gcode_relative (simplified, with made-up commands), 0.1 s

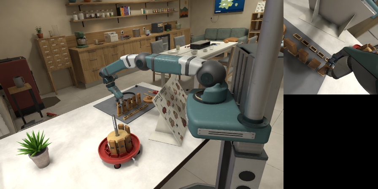R 622 -257 111, 17 -19 -97, -83 50 -24, 8, tips 15 35 124, 24 57 126, 6 58 125. Base. Camera 153 719 656, 26 -87 -42, -96 -25 -9

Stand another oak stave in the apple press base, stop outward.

G91 G1 X0.1 Y0.6 Z9.4 A0.0 B0.0 C0.0 S0.0
M100 (middle) -0.1 -0.1 1.0
